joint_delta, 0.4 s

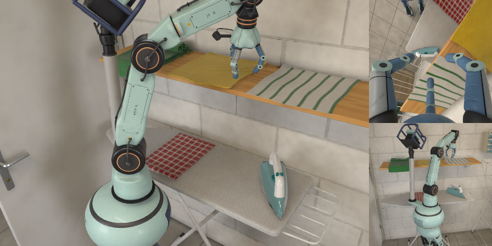R joints 4 8 58 9 112 -48, 408 11 1435, -3 14 -99, 67 74 8, 71, tips 0 -45 147, 37 21 147, -37 21 147. Torso joints 322. Camera 116 -1027 1866, 7 86 -50, 99 -12 -7

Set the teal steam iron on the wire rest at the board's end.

R569553455531497599499t500502500i500501500m500501500
